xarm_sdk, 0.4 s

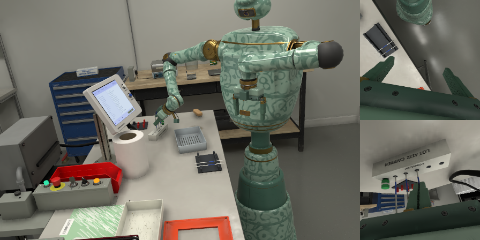R 259 -530 81, 17 -69 -70, 97 25 -1, 2. L 321 134 273, 0 0 -100, 0 100 0, 110. Base. Camera 1387 790 769, -66 -66 -37, -67 73 -11
right.set_servo_cartesian([259.3, -529.8, 80.7, -179.4, 45.4, 104.9])
right.set_gripper_position(16)
left.set_servo_cartesian([321.4, 133.9, 272.7, -179.9, -0.1, -179.9])
left.set_gripper_position(850)
base.move(0.0, 0.0, 0.0)

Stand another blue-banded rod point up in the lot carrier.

right.set_servo_cartesian([259.3, -529.4, 77.9, -179.3, 45.7, 105.0])
right.set_gripper_position(0)
base.move(0.2, 0.0, 0.0)
